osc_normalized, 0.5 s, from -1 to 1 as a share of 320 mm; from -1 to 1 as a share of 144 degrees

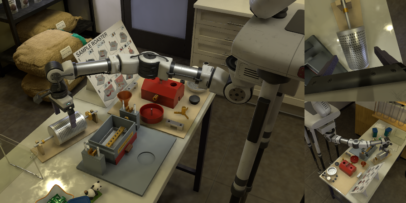R 818 382 112, 0 0 -100, 98 -20 0, 110. Base. Camera -4 982 947, 43 -66 -62, -84 -55 0

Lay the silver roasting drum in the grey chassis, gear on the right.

[-0.001, -0.005, -0.140, -0.001, -0.003, -0.002, -1.00, 0.000, 0.000, 0.000]
